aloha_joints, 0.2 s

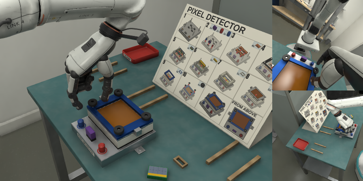R joints 2 19 84 -45 145 144, 489 12 96, -1 0 -100, -92 39 1, 34, tips 22 29 177, 22 107 178, 9 62 105, -14 57 94, -30 56 85. Torso joints 355. Base. Camera 68 -517 611, 61 52 -59, 64 -77 -2
[0.036, 0.338, 1.472, -0.781, 2.532, 2.514, 0.25, 0.022, 0.029, 0.177, 0.022, 0.107, 0.178, 0.009, 0.062, 0.105, -0.014, 0.057, 0.094, -0.030, 0.056, 0.085, 0.355, 0.000, 0.000, 0.000]

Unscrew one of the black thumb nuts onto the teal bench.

[0.036, 0.338, 1.472, -0.781, 2.532, 2.514, 0.21, 0.022, 0.034, 0.177, 0.022, 0.103, 0.178, 0.009, 0.062, 0.105, -0.014, 0.057, 0.094, -0.030, 0.055, 0.085, 0.355, 0.000, 0.000, 0.000]
